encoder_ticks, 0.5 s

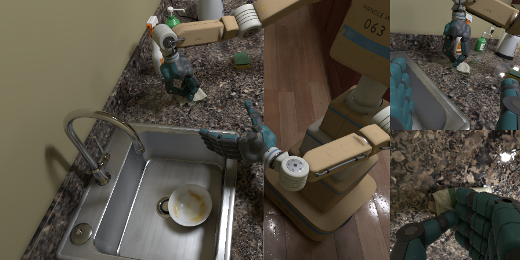R joints 45 37 53 -148 110 5, 582 -479 918, -14 3 -99, -96 24 14, 0, tips 0 -8 176, 43 11 182, 14 11 182, -14 11 182, -43 11 182. L joints 40 -5 52 83 -76 14, 593 -167 991, 0 -99 -11, -97 -2 23, 156, tips 0 97 180, 43 -93 183, 14 -93 183, -14 -93 183, -43 -93 183. Torso joints 569. Camera 974 258 1650, -32 -56 -77, -81 58 -8
2558,2468,2648,360,3294,2106,0,0,-8,176,43,11,182,14,11,182,-14,11,182,-43,11,182,2508,1989,2642,2994,1185,2212,156,0,97,180,43,-93,183,14,-93,183,-14,-93,183,-43,-93,183,569

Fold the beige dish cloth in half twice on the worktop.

2576,2468,2608,354,3279,2117,0,0,2,171,43,6,180,14,6,180,-14,6,180,-43,6,180,2508,1989,2642,2994,1185,2212,156,0,97,180,43,-93,183,14,-93,183,-14,-93,183,-43,-93,183,569
